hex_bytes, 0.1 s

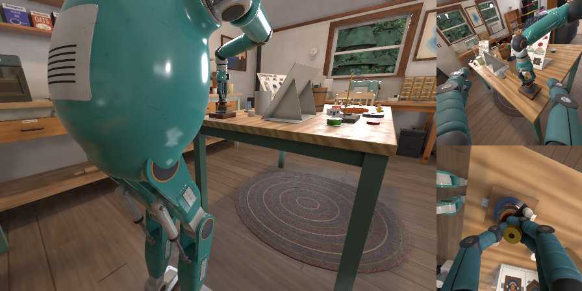R 21 49 1078, 0 100 1, 34 -1 94, 0, tips 0 -8 143, 12 4 143, -12 6 143. L -227 -207 1087, 95 25 19, 9 35 -93, 126, tips 0 75 145, 12 -74 147, -12 -74 147. Base. Camera 936, 0 29 96, 100 2 0

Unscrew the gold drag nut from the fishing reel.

7FE7FE8047FD80055BFFF800800800800800800800800800800800800800800800000800800800800800800800800800800800800
